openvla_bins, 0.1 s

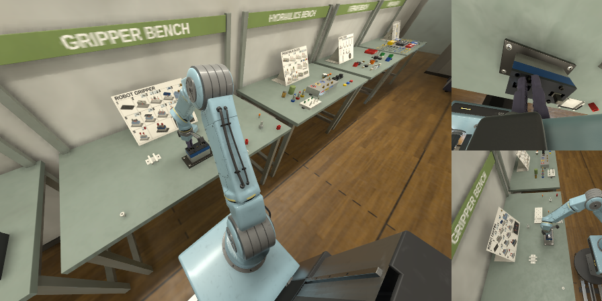R -193 -28 804, 0 68 73, 34 -69 64, 8. Base. Camera 664, 0 -68 -73

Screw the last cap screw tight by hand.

127 128 128 128 158 159 0 128 128 128
